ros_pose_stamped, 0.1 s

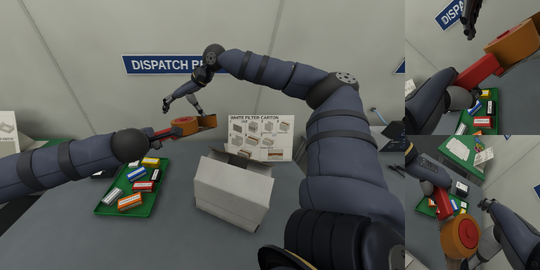R 561 -235 1179, 0 0 -100, 71 71 0, 96, tips 15 -32 111, 21 125 111, 4 126 112, -12 126 108, -30 121 88. L 539 -99 1089, 27 -18 -95, -94 15 -30, 0, tips 36 -62 103, 20 -35 73, 5 -34 71, -9 -30 67, -21 -29 64. Base. Head -32 36. Camera 126 -48 1422, 69 -43 -58, -53 -85 0
right_pose: {position: {x: 0.5608, y: -0.2355, z: 1.1795}, orientation: {x: -0.383, y: -0.924, z: -0.002, w: 0.000}}
right_gripper: {position: 0.0960}
right_thumb: {thumb_x: 0.0150, thumb_y: -0.0320, thumb_z: 0.1110}
right_index: {index_x: 0.0206, index_y: 0.1252, index_z: 0.1107}
right_middle: {middle_x: 0.0040, middle_y: 0.1260, middle_z: 0.1120}
right_ring: {ring_x: -0.0121, ring_y: 0.1263, ring_z: 0.1082}
right_little: {little_x: -0.0297, little_y: 0.1214, little_z: 0.0879}
left_pose: {position: {x: 0.5392, y: -0.0991, z: 1.0894}, orientation: {x: -0.632, y: 0.757, z: -0.157, w: 0.050}}
left_gripper: {position: 0.0000}
left_thumb: {thumb_x: 0.0357, thumb_y: -0.0622, thumb_z: 0.1034}
left_index: {index_x: 0.0196, index_y: -0.0352, index_z: 0.0734}
left_middle: {middle_x: 0.0054, middle_y: -0.0337, middle_z: 0.0712}
left_ring: {ring_x: -0.0090, ring_y: -0.0303, ring_z: 0.0670}
left_little: {little_x: -0.0212, little_y: -0.0293, little_z: 0.0643}
base: {forward: 0.0000, left: 0.0000, turn_left: 0.000}
head: {pan: -0.557, tilt: 0.620}

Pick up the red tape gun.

right_pose: {position: {x: 0.5566, y: -0.2540, z: 1.2123}, orientation: {x: -0.367, y: -0.930, z: -0.002, w: 0.000}}
right_thumb: {thumb_x: 0.0145, thumb_y: -0.0324, thumb_z: 0.1101}
right_index: {index_x: 0.0207, index_y: 0.1252, index_z: 0.1107}
right_middle: {middle_x: 0.0047, middle_y: 0.1259, middle_z: 0.1118}
right_ring: {ring_x: -0.0119, ring_y: 0.1266, ring_z: 0.1085}
right_little: {little_x: -0.0298, little_y: 0.1217, little_z: 0.0879}
left_pose: {position: {x: 0.5382, y: -0.0987, z: 1.0911}, orientation: {x: -0.632, y: 0.756, z: -0.164, w: 0.046}}
left_thumb: {thumb_x: 0.0346, thumb_y: -0.0653, thumb_z: 0.1019}
left_index: {index_x: 0.0205, index_y: -0.0445, index_z: 0.0517}
left_middle: {middle_x: 0.0037, middle_y: -0.0438, middle_z: 0.0543}
left_ring: {ring_x: -0.0117, ring_y: -0.0399, ring_z: 0.0486}
left_little: {little_x: -0.0225, little_y: -0.0405, little_z: 0.0455}
